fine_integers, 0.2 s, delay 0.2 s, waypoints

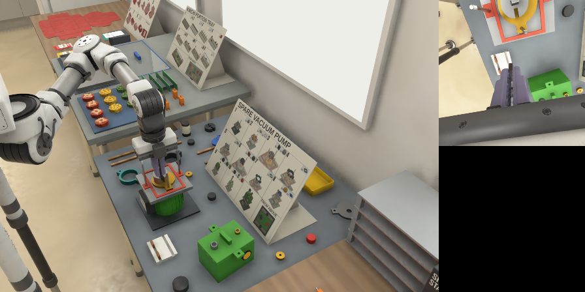R 542 -117 242, 0 0 -100, 100 -1 0, 5. Base. Camera 314 -945 953, 36 71 -60, 88 -48 -3
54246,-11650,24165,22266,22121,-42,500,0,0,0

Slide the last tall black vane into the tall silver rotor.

56627,-4838,23389,22402,22072,1,2,38,0,-1
